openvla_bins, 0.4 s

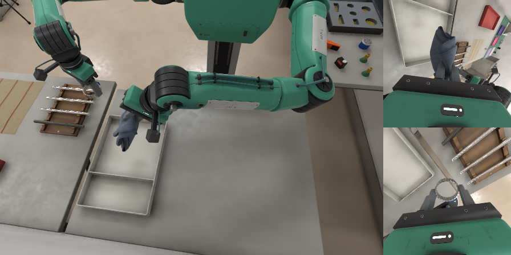R -346 -135 734, 3 47 88, -83 -48 28, 58. L -172 -26 594, -63 27 73, -76 -40 -51, 11. Base. Camera 1514, -3 -47 -88

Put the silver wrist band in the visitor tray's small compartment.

128 128 128 128 128 128 127 98 127 138 128 129 128 14 128 128 128
